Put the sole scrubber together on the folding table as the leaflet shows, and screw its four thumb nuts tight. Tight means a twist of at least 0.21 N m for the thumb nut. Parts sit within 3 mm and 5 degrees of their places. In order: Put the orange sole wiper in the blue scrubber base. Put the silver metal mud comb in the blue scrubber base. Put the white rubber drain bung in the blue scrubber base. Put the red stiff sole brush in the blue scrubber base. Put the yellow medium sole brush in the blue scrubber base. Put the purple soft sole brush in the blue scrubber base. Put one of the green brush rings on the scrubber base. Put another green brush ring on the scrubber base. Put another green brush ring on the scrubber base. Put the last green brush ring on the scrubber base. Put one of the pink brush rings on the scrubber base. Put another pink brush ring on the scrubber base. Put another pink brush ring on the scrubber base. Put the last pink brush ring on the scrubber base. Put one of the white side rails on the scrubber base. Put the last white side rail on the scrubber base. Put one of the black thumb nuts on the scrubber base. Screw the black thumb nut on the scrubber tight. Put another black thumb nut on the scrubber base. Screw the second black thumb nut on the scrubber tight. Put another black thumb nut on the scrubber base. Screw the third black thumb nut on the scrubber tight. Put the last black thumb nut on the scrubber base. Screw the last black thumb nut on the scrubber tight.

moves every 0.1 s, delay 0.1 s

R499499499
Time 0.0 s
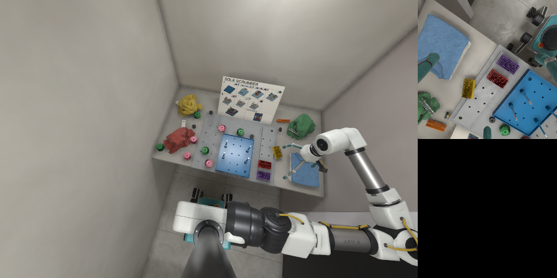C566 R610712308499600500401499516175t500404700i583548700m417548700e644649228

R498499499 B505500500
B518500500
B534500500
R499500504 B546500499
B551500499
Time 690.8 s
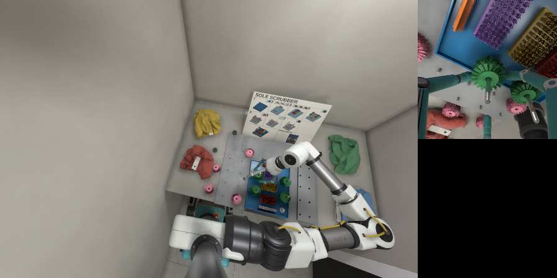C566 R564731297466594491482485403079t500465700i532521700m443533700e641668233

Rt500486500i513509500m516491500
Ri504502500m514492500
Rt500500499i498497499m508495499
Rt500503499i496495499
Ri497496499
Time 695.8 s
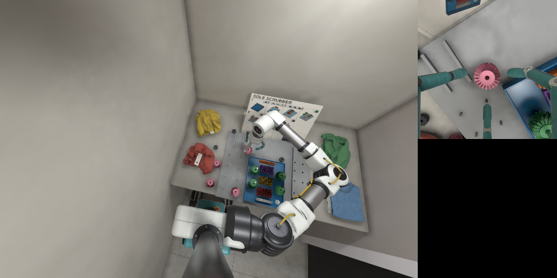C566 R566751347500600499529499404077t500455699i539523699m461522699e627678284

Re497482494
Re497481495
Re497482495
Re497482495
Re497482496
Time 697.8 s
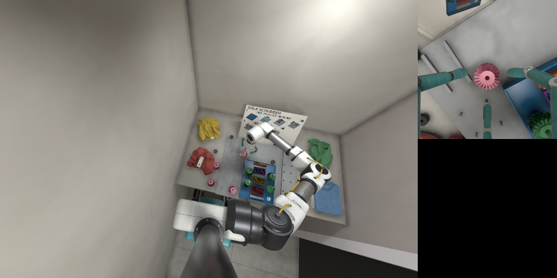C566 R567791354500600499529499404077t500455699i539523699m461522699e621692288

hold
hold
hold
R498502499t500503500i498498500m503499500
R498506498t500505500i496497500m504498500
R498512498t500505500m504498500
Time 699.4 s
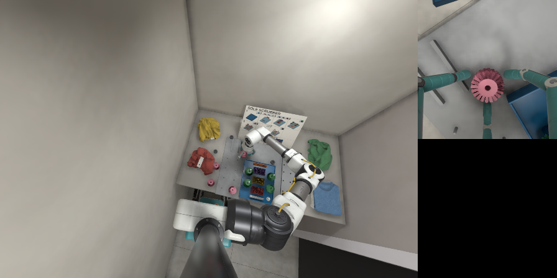C566 R567803354500600499529499404065t500461699i533519700m466519700e617698288

R499499499
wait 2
Rt500505500i495497499m505497499
Rt500511500i490494499m510494499
Rt500512500i490494500m510494500
Rt500504499i495497499m505497499
Rt500512497i483490495m517490495
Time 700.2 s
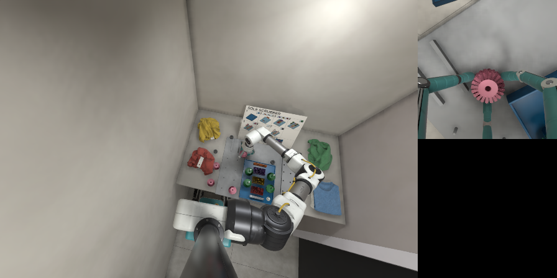C566 R567803354500600499529499404050t500469700i527516700m473516700e617698288

Rt500522493i470483489m529483489
Rt500527492i466480487m534481487
hold
Rt500524493i466479486
Rm534483487
hold
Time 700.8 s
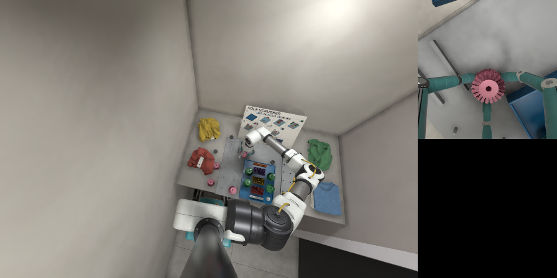C566 R567804354500600499529499404047t500471698i526516699m474514699e617698288

hold
R499490499
R499481500
R499468499
R501459497
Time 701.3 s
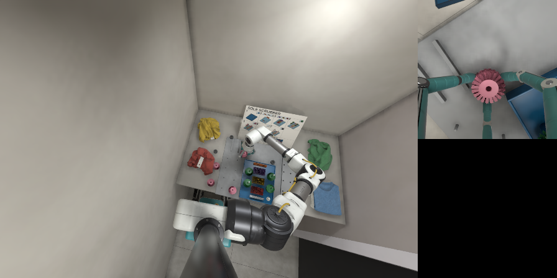C566 R567800354500600499529499404047t500471698i526516699m474514699e618697288

R505452491
R512449484
R518449477
R522451472m534484487
R526454469
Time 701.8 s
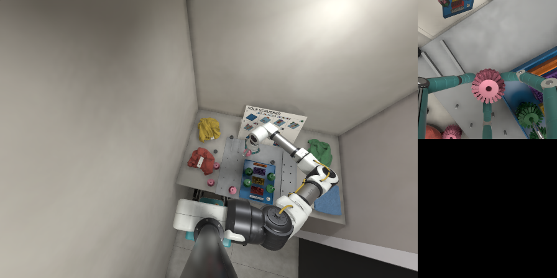C566 R571782349500600500529500404046t500471698i526516699m474514699e625689284

R529460466
R534471462
R537482459
R539490456
R540494455
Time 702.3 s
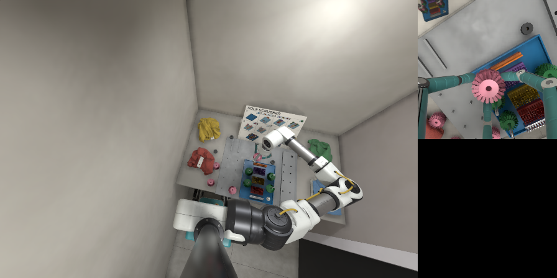C566 R584769335500600500529500404046t500471698i527516699m475515699e636678268

R540495455
R540495456
R537498458
R534502462
R527506468m534485487
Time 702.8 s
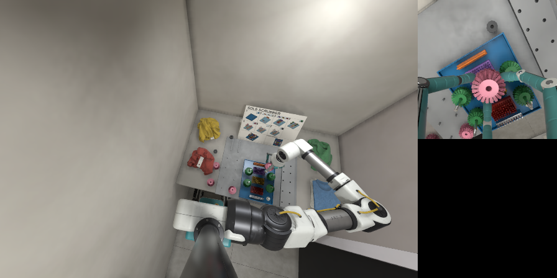C566 R601768316500600500529499404046t500471698i527516699m475515699e644665244

R522508473
R516508480
R512506485
R506504490
R502501495
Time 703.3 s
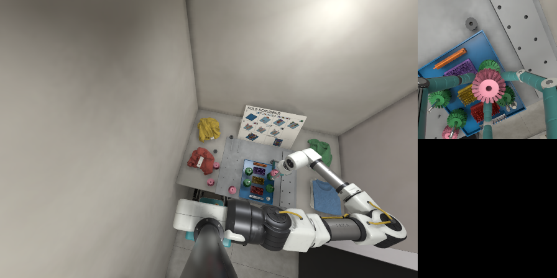C566 R608771308500600499529499404046t500471698i527515699m475515698e644661237

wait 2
Rt500522494i465480486
hold
R499499500
R498501501499500499500
R498502502
R497504502499500498500
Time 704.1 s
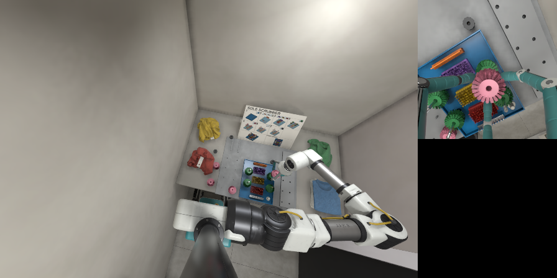C566 R609772308501600499529498404046t500471698i527515699m475515698e644661237

R498504502499500498500
R498506501
R499506500
R498507499
R498505498
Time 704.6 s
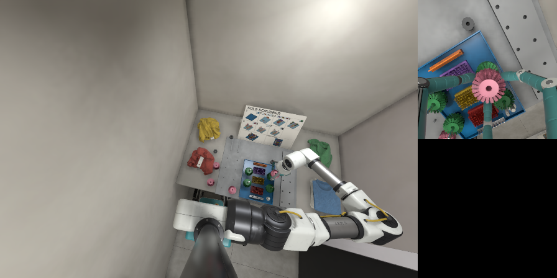C566 R609775309502600498529497404046t500471698i527515699m475515698e644663239

hold
hold
hold
hold
R499504499
R499509499i464481485m534486487
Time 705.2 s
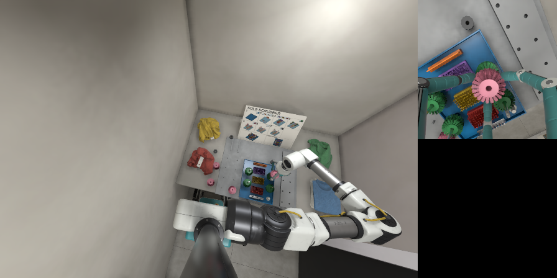C566 R609776308503600498529497404046t500471698i527515699m475515698e644663239

R499514499
R500517499
R500517499
R500515499
R500512499
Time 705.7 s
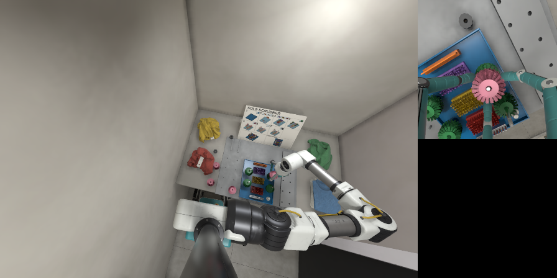C566 R609783308502600497529497404046t500471698i527516699m475515698e644666241

R500508499
R500504499
hold
R500500499
hold
hold
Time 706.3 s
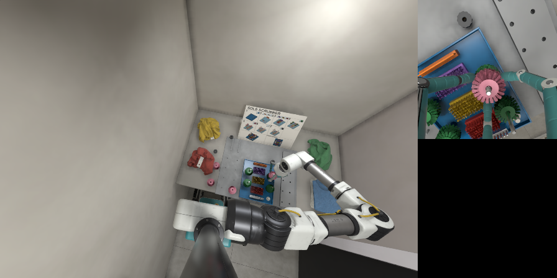C566 R609785308502600498529497404046t500471698i527516699m475515698e644667242

R500499499500500500500t500511497i481490494m518493495
Rt500501500i500500501m500500501
Rt500499500i501500500m499500500
Rt500499500i501501500m499501500
Rt500498500i501501500m499501500
Rt500498500i502501500m499502500
Rt500493500i505503500m494505500
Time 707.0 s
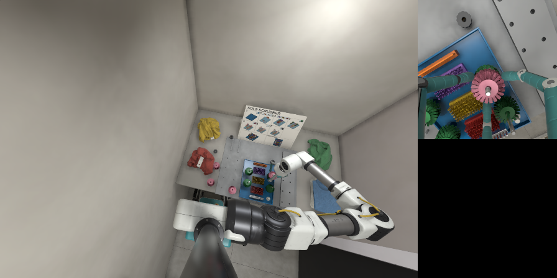C566 R609785308502600497529497404052t500468698i528517699m472516699e644667242

Rt500493501i505503500m494504500
Rt500495501i504502500
hold
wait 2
R498491499
R498482499
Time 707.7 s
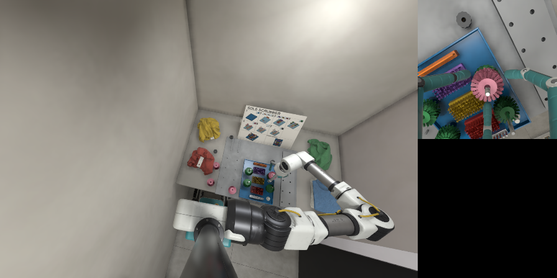C566 R609785308502600497529497404066t500461699i534520699m466520699e643667241

R498470499
R495463499500501500500
R483463499501505501500
R470469498501510501500
R457478496501515501500e500499507
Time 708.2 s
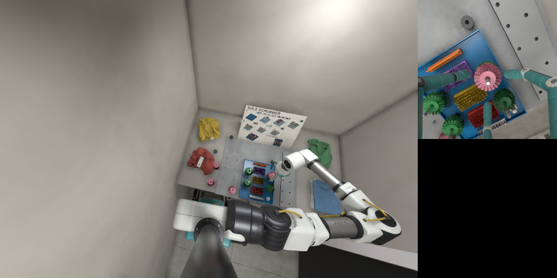C566 R606773308502600498526498404066t500461699i534520699m466520699e644663239

R451488494501518501500
R450495491501520501500
R451499490500521501500
R453500489500521500500
R454501489500521500500
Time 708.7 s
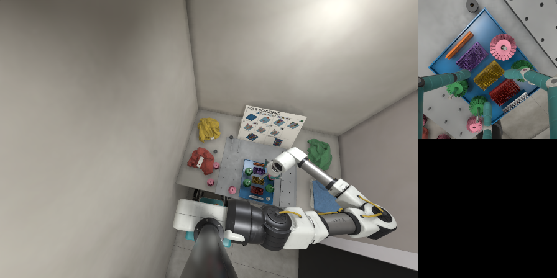C566 R590770306500600499504499400066t500461699i534520699m466520699e644666244

R455500489500521500500
R454500488500522500500
R455500487500522500500
R456501487500522500500
R457501487500521500500
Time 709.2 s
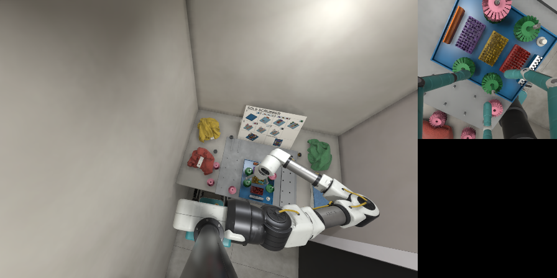C566 R570771301500600500471500404066t500461699i534520699m466520699e640677255

R457503487500521500500
R456507484500521500500e485527523
R456513480500520500500
R455519476500519500500
R456524475500517500500
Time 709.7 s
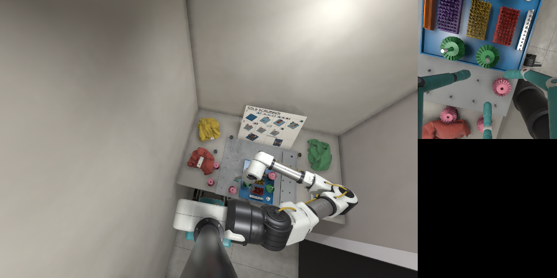C566 R553774294500600499445500417066t500461699i534520699m466520699e633690265

R463528477500514500500
R473530481500510500500
R484530486500506500500
R491528490
R496523493
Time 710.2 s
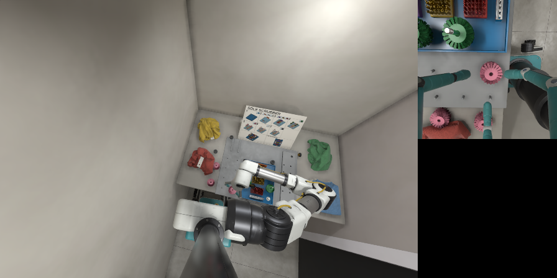C566 R542786286500600499432499427066t500461699i534520699m466520699e626703266

R498517495
R499510496
hold
hold
hold
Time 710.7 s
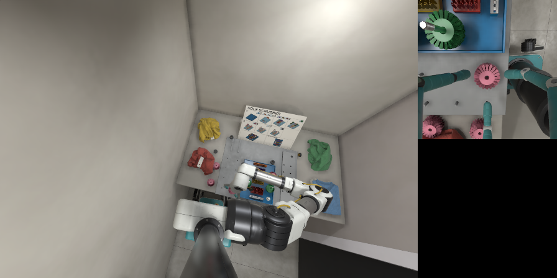C566 R541791285500600499432499427066t500461699i534520699m466520699e625705265

hold
R498503500
R499508500
R499514500
R499519499
R499521500
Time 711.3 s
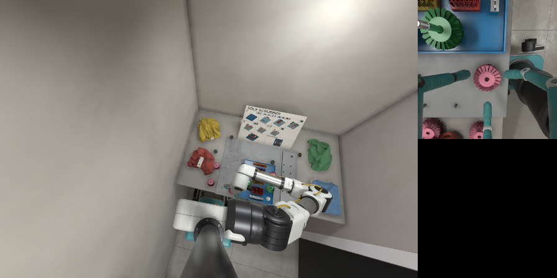C566 R541795285500600499432499427066t500461699i534520699m466520699e624706264

R499521500e499502498
R499518500
R499516500
R498512500
R499509500
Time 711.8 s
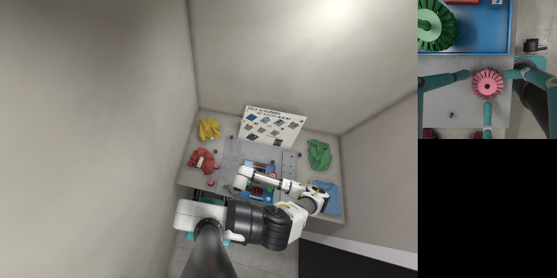C566 R541803285500600499432499427066t500461699i534520699m466520699e623708264

hold
hold
R499500499
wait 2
Rt500505500i495497500m504497500
Rt500511500i491494500m509494500
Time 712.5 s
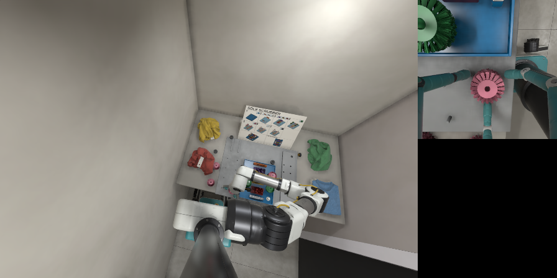C566 R541805285500600499432499427064t500462699i533519699m466520699e623708264

Rt500512500i490494500m510494500
Rt500503500i496498500m503498500
Rt500510497i486492496m514492496
Rt500520494i473484491m527485491
Rt500527491i465480486m535480487
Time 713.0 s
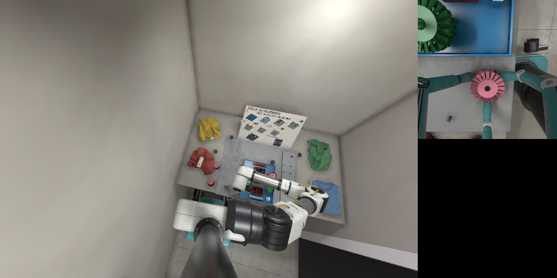C566 R541805285500600499432499427048t500470699i527516699m473515699e623708264

Rm533481487
Ri465479486
Rt500524493
Ri466478486m533482487
hold
hold
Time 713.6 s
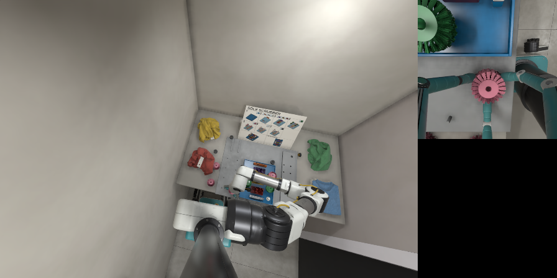C566 R541805285500600499432499427047t500472698i526516699m474515699e623708264

R499492499
R499484499
R499474499
R499466500
R501459502
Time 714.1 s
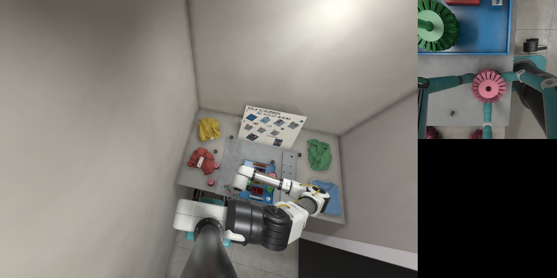C566 R541798285500600499432499427047t500472698i527516699m474515699e624706264

R503455505
R505452508e512478508
R506452510
R511454512t500523493m533483488
R517458513
